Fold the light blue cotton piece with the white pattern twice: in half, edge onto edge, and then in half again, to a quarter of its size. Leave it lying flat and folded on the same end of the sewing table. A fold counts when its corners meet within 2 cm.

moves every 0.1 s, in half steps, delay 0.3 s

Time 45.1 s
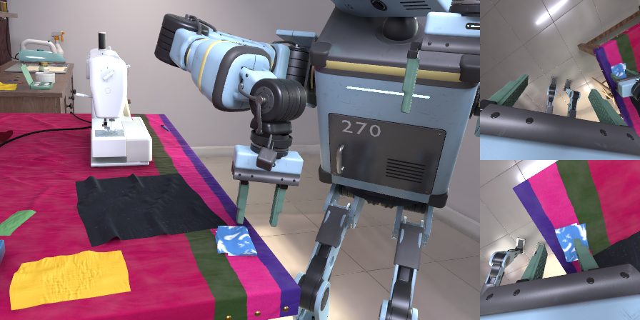C517 R508577416493600500401493490049e464506476 L569520388499600500410499543110e642489392

R491516500503498464492
R491522500506498465500
R492524498506498465500e494536510
R492526498503498469500
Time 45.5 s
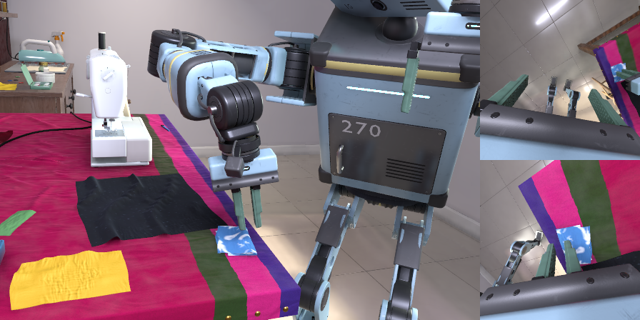C517 R505580416523597503404523487017e458514483 L569520388499600500410499543110e642489392

R495526498502500476500
R497524499501500486500
R500522500502500495503
R502514499500500500503
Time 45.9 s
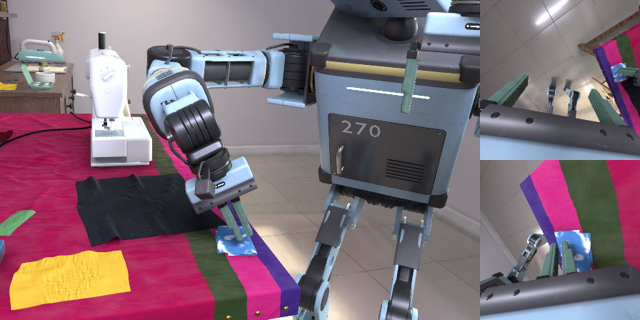C517 R503585416547588507413548487008e456522486 L569520388499600500410499543110e642489392

R503506501501500502503
R503508501501500502496
R507508501
R513506502
